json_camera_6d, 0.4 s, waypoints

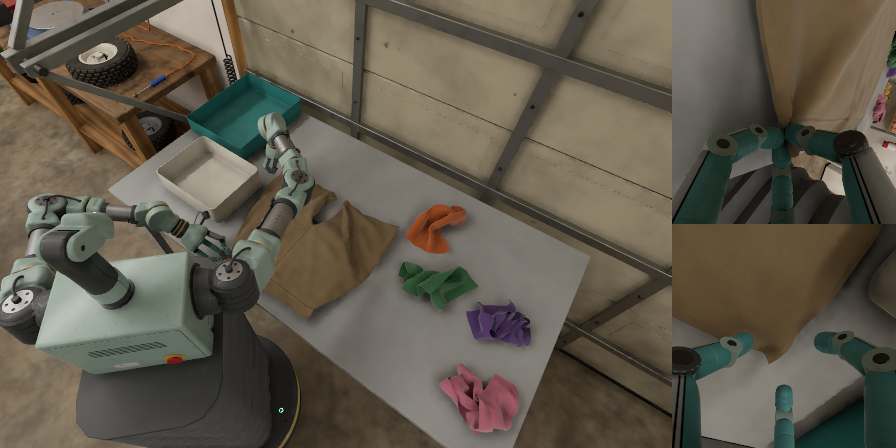R -206 -221 1463, 2 43 90, -82 -51 26, 62, tips 0 -39 146, 34 20 147, -34 19 146. L -373 101 1266, 72 53 44, 68 -66 -33, 1, tips 0 10 145, 5 -6 143, -5 -6 143. Base. Camera 1959, 0 -56 -83
{"right": {"position": [-0.206, -0.221, 1.463], "rotation": [-0.575, 0.743, -0.342, -0.818, -0.513, 0.261], "gripper": 0.062, "thumb": [0.000, -0.039, 0.146], "index": [0.034, 0.020, 0.147], "middle": [-0.034, 0.019, 0.146]}, "left": {"position": [-0.373, 0.101, 1.266], "rotation": [-0.118, -0.538, 0.835, 0.682, -0.655, -0.326], "gripper": 0.001, "thumb": [0.000, 0.010, 0.145], "index": [0.005, -0.006, 0.143], "middle": [-0.005, -0.006, 0.143]}, "base": [0.000, 0.000, 0.000]}

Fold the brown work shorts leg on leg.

{"right": {"position": [-0.208, -0.214, 1.482], "rotation": [-0.575, 0.729, -0.371, -0.818, -0.501, 0.282], "gripper": 0.062, "thumb": [0.000, -0.039, 0.146], "index": [0.034, 0.020, 0.147], "middle": [-0.034, 0.020, 0.146]}, "left": {"position": [-0.373, 0.101, 1.266], "rotation": [-0.118, -0.538, 0.835, 0.682, -0.655, -0.326], "gripper": 0.000, "thumb": [0.000, 0.000, 0.140], "index": [-0.002, 0.001, 0.137], "middle": [0.002, 0.001, 0.137]}, "base": [0.000, 0.000, 0.000]}
